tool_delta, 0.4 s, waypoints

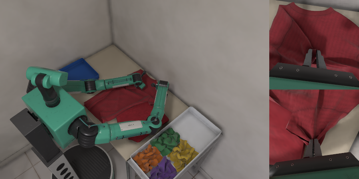R 208 1479 1028, 0 100 0, 50 0 86, 3. L 52 1510 1211, 17 91 37, 68 16 -71, 14. Base. Camera 1543, 0 79 61, 100 0 0

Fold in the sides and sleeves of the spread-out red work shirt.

R500500499501500500499 L503508483500500500507 B500500500
